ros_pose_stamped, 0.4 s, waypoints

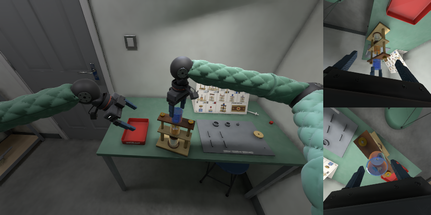R 588 -137 299, 0 0 -100, -64 76 0, 76. L 559 70 304, 9 -65 -75, 99 -3 15, 109. Base. Camera 147 -9 692, 76 -9 -64, -12 -99 0
right_pose: {position: {x: 0.5877, y: -0.1374, z: 0.2987}, orientation: {x: 0.343, y: -0.939, z: -0.001, w: 0.000}}
right_gripper: {position: 0.0757}
left_pose: {position: {x: 0.5591, y: 0.0704, z: 0.3036}, orientation: {x: 0.689, y: 0.633, z: -0.200, w: 0.291}}
left_gripper: {position: 0.1092}
base: {forward: 0.0000, left: 0.0000, turn_left: 0.000}

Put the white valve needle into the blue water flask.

right_pose: {position: {x: 0.5963, y: -0.1678, z: 0.3448}, orientation: {x: 0.343, y: -0.939, z: -0.001, w: 0.001}}
right_gripper: {position: 0.0707}
left_pose: {position: {x: 0.5590, y: 0.0713, z: 0.3036}, orientation: {x: 0.689, y: 0.633, z: -0.199, w: 0.290}}
